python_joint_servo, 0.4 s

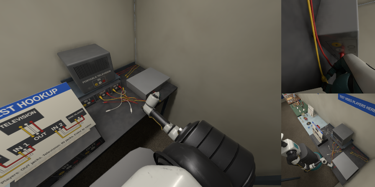R joints -2 26 93 -24 -71 22, 380 -519 14, -26 -57 -78, 91 -42 0, 0, tips 16 38 123, 16 58 125, 7 45 63, -10 43 56, -22 42 51. Torso joints 369. Base. Head -38 45. Camera 66 -54 671, 54 -43 -72, -62 -79 1
arm.servo_j([-0.042, 0.454, 1.628, -0.411, -1.237, 0.384])
arm.gripper.move(0.000)
arm.move_thumb(0.016, 0.038, 0.123)
arm.move_index(0.016, 0.058, 0.125)
arm.move_middle(0.007, 0.045, 0.063)
arm.move_ring(-0.010, 0.043, 0.056)
arm.move_little(-0.022, 0.042, 0.051)
torso.move(0.369)
base.move(0.000, 0.000, 0.000)
head.move(-0.667, 0.790)

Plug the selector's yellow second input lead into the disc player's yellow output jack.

arm.servo_j([-0.048, 0.466, 1.627, -0.399, -1.226, 0.383])
arm.move_thumb(0.018, 0.056, 0.116)
arm.move_index(0.019, 0.042, 0.118)
arm.move_middle(0.007, 0.044, 0.063)
